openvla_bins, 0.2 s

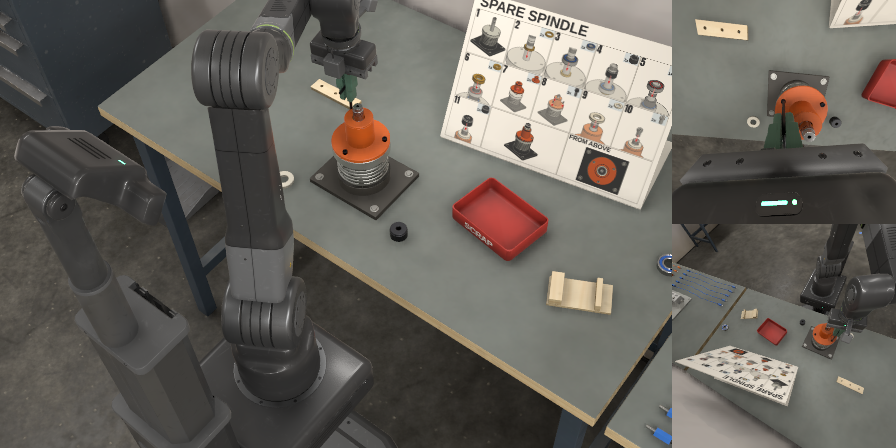R 22 -243 1657, 9 61 79, 87 34 -36, 4. Base. Camera 1349, -9 -62 -78

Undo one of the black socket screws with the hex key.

127 127 128 135 180 194 0 128 128 128
